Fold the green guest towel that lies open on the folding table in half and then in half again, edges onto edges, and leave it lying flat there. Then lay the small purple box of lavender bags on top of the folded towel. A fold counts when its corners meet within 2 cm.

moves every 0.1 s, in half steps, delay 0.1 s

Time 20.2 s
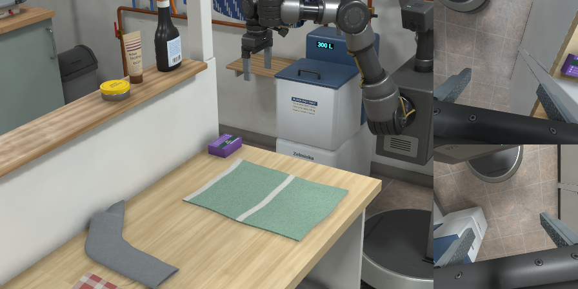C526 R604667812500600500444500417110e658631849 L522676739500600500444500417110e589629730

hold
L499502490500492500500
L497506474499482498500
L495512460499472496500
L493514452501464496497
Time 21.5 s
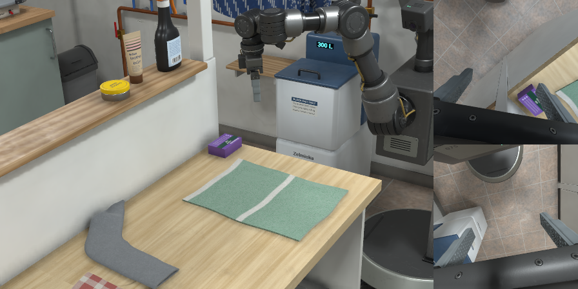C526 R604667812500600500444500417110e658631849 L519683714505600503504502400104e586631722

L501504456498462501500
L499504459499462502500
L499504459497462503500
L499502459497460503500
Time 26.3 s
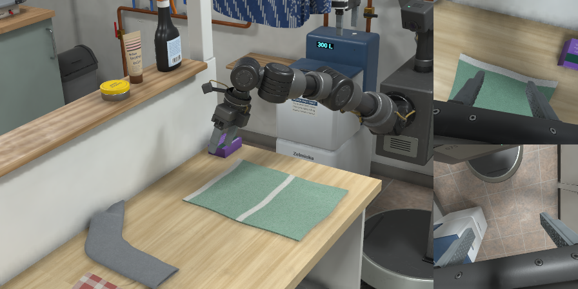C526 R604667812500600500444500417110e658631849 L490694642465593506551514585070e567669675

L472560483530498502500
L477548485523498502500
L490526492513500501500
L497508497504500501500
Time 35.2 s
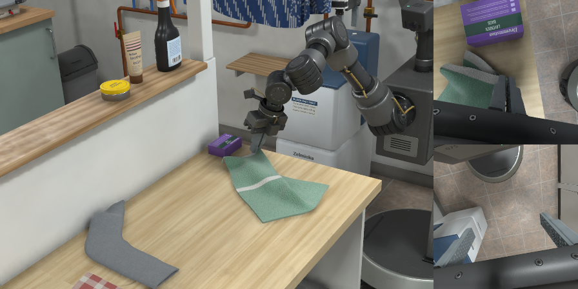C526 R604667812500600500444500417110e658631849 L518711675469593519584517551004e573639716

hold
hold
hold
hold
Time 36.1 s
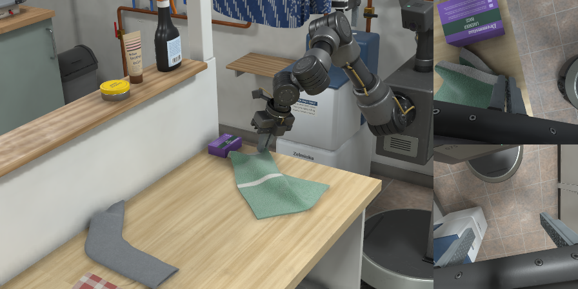C526 R604667812500600500444500417110e658631849 L521712677470593520586517549011e574638717

hold
hold
L500488500497500497503e510496497
L501464498493500489500e528486495
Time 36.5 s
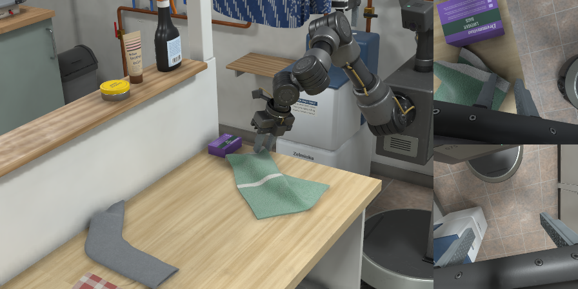C526 R604667812500600500444500417110e658631849 L521712677470593520586517549030e574638717

L505438488487498483510e532482489
L510424468480496479500e526488481
L513430442475494476515
L515444419471490477500
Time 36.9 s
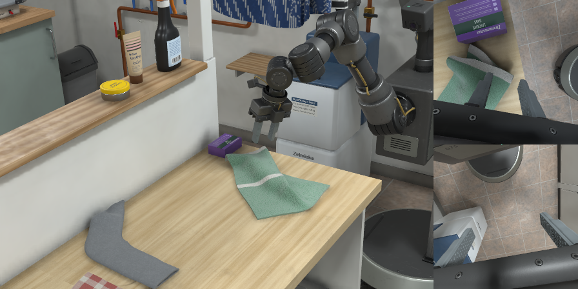C526 R604667812500600500444500417110e658631849 L522699673483598509587511549050e580636713

L517456402469490479517
L519458393468490480500
L522462390471490483512
L523466388475488490500
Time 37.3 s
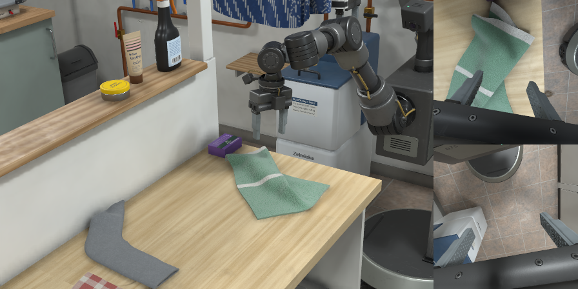C526 R604667812500600500444500417110e658631849 L526689653498599487584509553081e579640703

L525470385478490494510
L525472385478490496500
L522476397480492495506
L518480414482494496500e494524464
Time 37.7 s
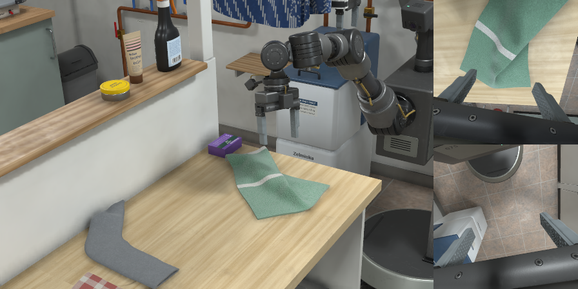C526 R604667812500600500444500417110e658631849 L531683632504597474581512557094e579644693

L512484439487496497500e494514485
hold
L502498491
L499500498
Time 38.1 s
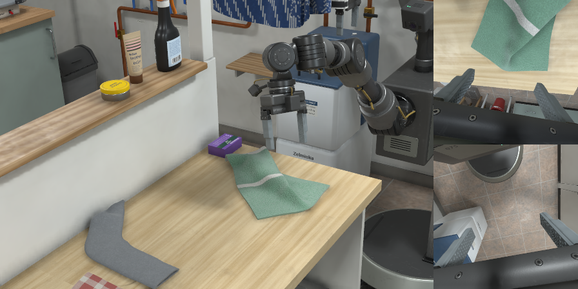C526 R604667812500600500444500417110e658631849 L534680620507594466579516559100e579648688

hold
L499502498500500500495
L503518487501502498500
L507540471505506495487e491516484
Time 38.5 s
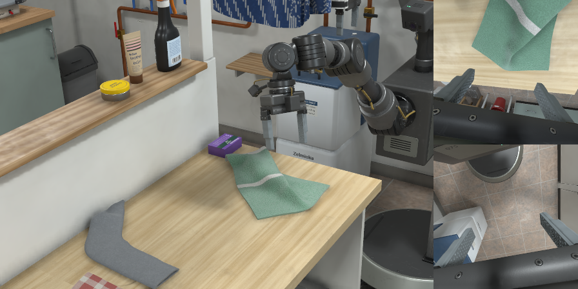C526 R604667812500600500444500417110e658631849 L533680619507594466579516559100e579648688

L511560458506510490500e489524476
L513570449506510490492e485532469
L514572446507510488500e487536466
L514572446507512488496e487538468
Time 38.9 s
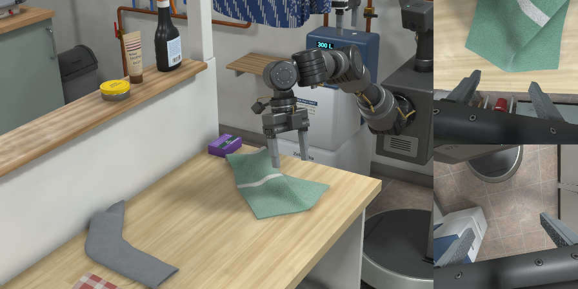C526 R604667812500600500444500417110e658631849 L536693610511595469584508554079e576655681

L513562455506510490500e489534474
L509548464504508493500e491526482
L505526480
hold
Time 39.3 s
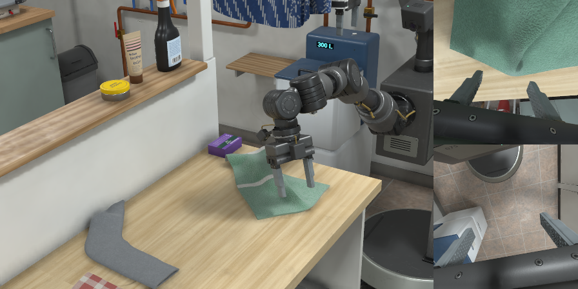C526 R604667811500600500444500417110e658631849 L538704602515595473587500549075e575660677

hold
hold
hold
L500514500
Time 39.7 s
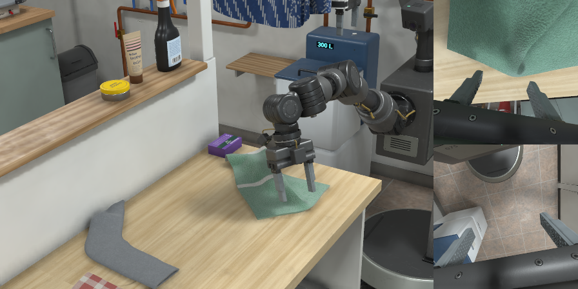C526 R604667812500600500444500417110e658631849 L538706601515595473587500549075e574660677

L502528501
L503532503
L503526503
L502516501
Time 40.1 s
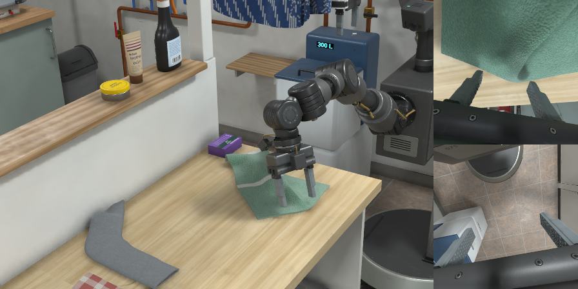C526 R604667812500600500444500417110e658631849 L539711601515595473587500549075e572660679

hold
hold
hold
L501504502
L501514502500502500500
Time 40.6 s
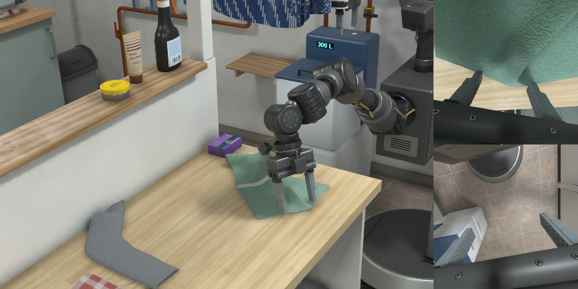C526 R604667812500600500444500417110e658631849 L539712601515595473587500549075e572660679

L501516502
L500514500
L500512500502500501490
L500510500502500499490
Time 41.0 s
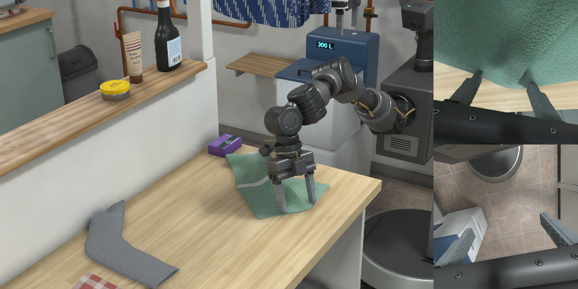C526 R604667812500600500444500417110e658631849 L539714601515595472588501548075e571660680

L500510500502500499490
hold
L499510498502500499497
hold
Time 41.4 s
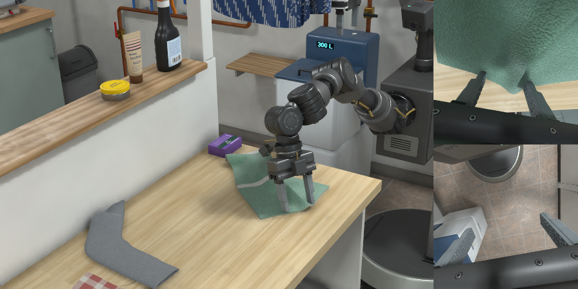C526 R604667812500600500444500417110e658631849 L539714602515595472588500548062e571660679

L499508498502500499490
L499508498500500500490
L499510498500500500497
hold
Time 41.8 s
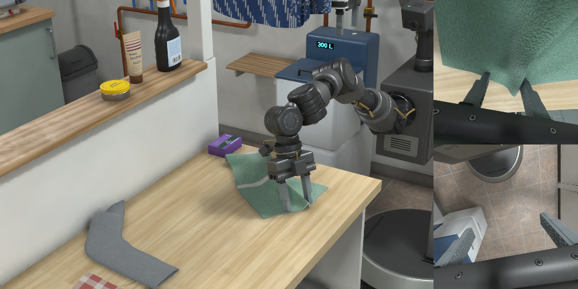C526 R604667812500600500444500417110e658631849 L539714602515595472588500548050e571660680

L500508500502500499490
L500510500502500499490
L499510498502500499497
L499508498
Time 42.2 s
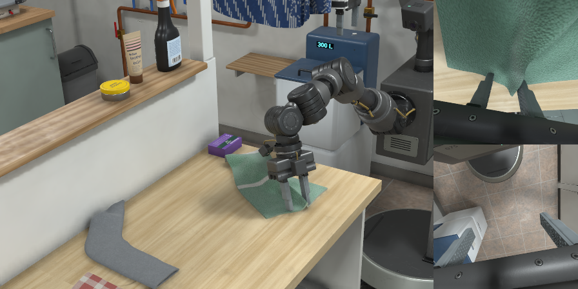C526 R604667812500600500444500417110e658631849 L539714602515595473588500548040e571660680

hold
hold
L500510500500500500490
L500510500500500500490
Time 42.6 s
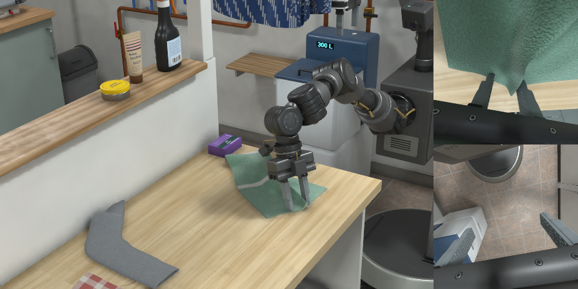C526 R604667812500600500444500417110e658631849 L539714602515595473588500548038e571660679

L499510498500500500496
L499508498
hold
L499510498
L499510498502500499490
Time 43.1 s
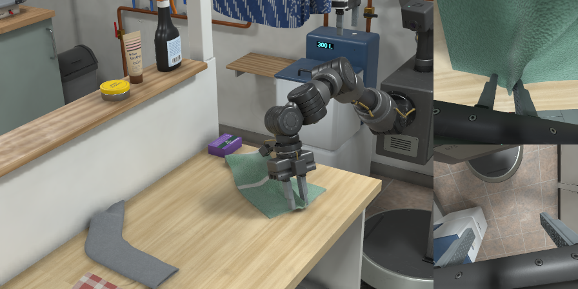C526 R604667812500600500444500417110e658631849 L539714602515595472588500548027e571660680

L499510498502500499490
L499510498502500499492
hold
hold
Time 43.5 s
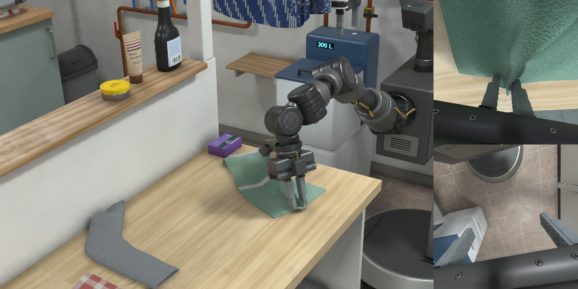C526 R604667812500600500444500417110e658631849 L539714602515595473588500548020e571660679

hold
L499510498500500500491
L499510498500500500491
L499510498502500499495
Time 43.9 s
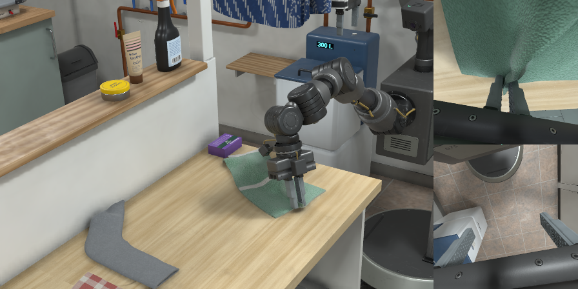C526 R604667812500600500444500417110e658631849 L539714602515595472588501548010e571660680

L499510498502500499495
L499510498502500499495
hold
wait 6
L497486503500500500500
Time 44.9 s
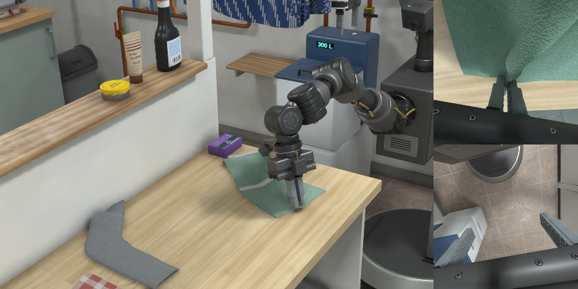C526 R604667812500600500444500417110e658631849 L539714602515595472588500548008e571660680

L495462505498498499500
L494438508495496497500
L493424512493496496500
L492420517491500498500
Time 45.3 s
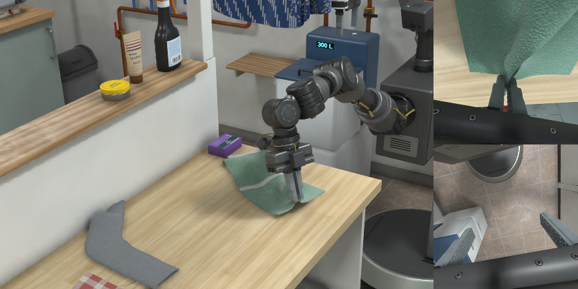C526 R603667811500600500444500417110e658631849 L538707602516594471587500550007e572659680

L492424517489504499500
L491424519489506499500
L491424519487508499500
L489426520487508499500
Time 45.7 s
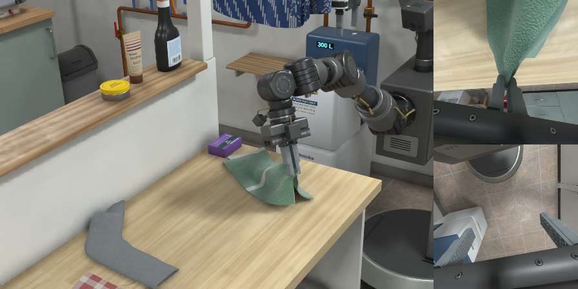C526 R604667812500600500444500417110e658631849 L536691606517592464588503548007e573655683

L491430519487508499500
L490444509491510496500
L490464494492514494500
L493506473498514492500
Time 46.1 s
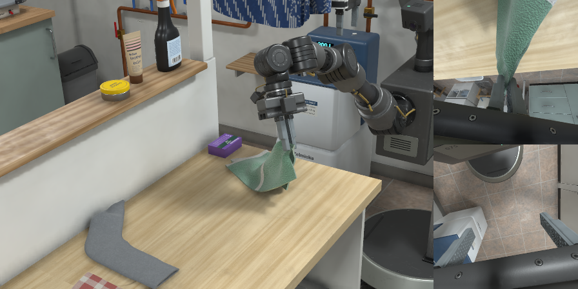C526 R604667812500600500444500417110e658631849 L534676609515588455591505542007e574652686

L499538459500512494500
L521550463498502501500
L544544478494490508500
L564532497492480515500
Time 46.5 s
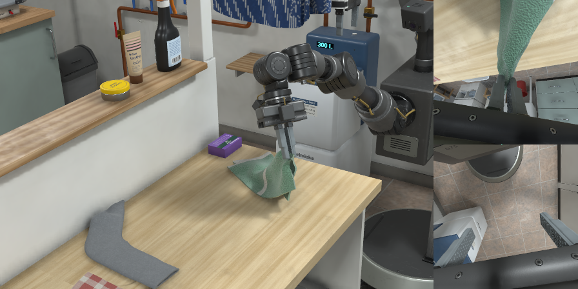C526 R603667811500600500444500417110e658631849 L534682602515587453593503536007e573655683

L569528504493476519500
L570530506493476521500
L568534506495476518500
L567534511496476518500
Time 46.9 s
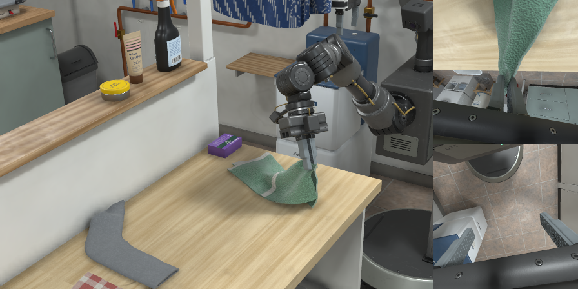C526 R604667812500600500444500417110e658631849 L550690602512586450584518551007e569648699

L566536513498478517500
L566536515502480516500
L565536520506480513500
L565536524507480511500
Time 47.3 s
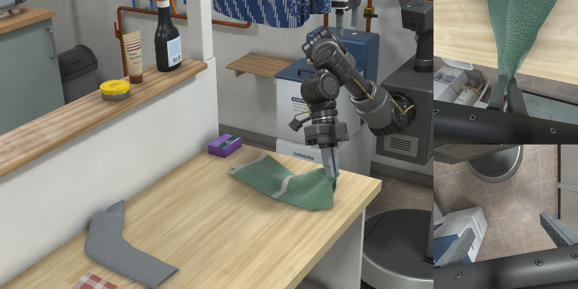C526 R604667812500600500444500417110e658631849 L563697605509587452573527563007e568646705

L564536528508482508500e511488511
L563536533512482507500
L560534538514482506500
L558532544514482505500
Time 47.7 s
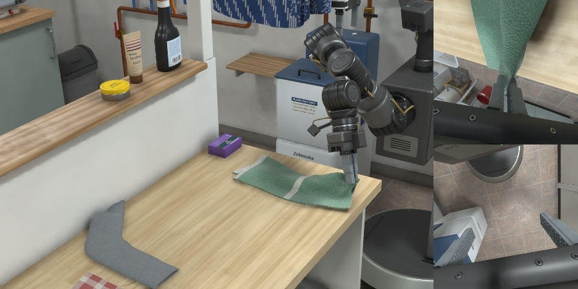C526 R604667812500600500444500417110e658631849 L576705611509591459562527573007e571643707

L555530549515484502500
L548524547513486503500
L539518537511488501500
L525512522508494500500
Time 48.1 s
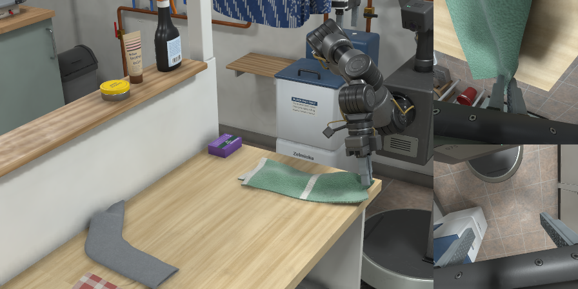C526 R604667812500600500444500417110e658631849 L586710620510594467554522581007e572642709

hold
hold
hold
hold
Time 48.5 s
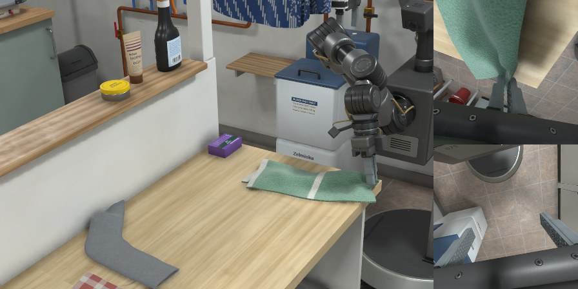C526 R604667812500600500444500417110e658631849 L589712623511595471552520583007e572641709

L495476504499498496500
L488452508496496493500
L483434513495496491500
L479428514495498491500
